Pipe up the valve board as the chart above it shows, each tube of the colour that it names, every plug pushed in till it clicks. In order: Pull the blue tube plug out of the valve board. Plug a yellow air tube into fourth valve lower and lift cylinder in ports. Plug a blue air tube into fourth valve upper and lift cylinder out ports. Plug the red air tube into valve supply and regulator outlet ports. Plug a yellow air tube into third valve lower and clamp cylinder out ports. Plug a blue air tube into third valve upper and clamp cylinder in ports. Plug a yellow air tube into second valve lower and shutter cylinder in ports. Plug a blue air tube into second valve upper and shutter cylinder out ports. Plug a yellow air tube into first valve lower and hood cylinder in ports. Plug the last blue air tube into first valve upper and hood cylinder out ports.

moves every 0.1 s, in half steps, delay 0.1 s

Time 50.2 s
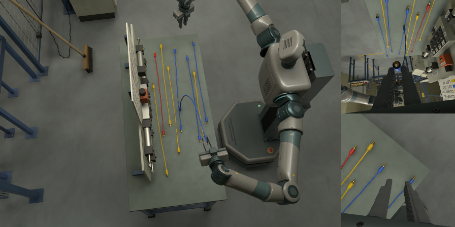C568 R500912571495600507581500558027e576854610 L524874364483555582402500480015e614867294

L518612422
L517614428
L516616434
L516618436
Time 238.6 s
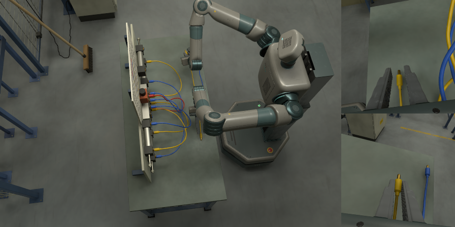C568 R506949542481565574597500525015e529850556 L524954397504571429400500495027e534857377

L505550493
L502544499
L502536499
L502528499
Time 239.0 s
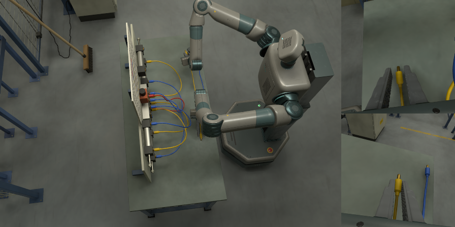C568 R506949542481565574597500525015e529850556 L525961396502571429400500498027e533862378

L504524499501500502500
L503516500
hold
hold
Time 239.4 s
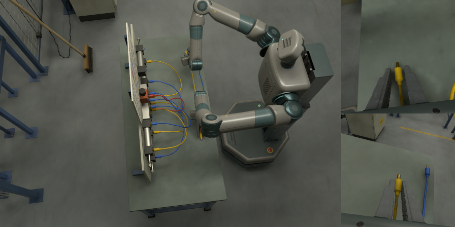C568 R506949542481565574597500525015e529850556 L525966396501571429400500498027e533865378

L502500499500500500473
hold
hold
hold
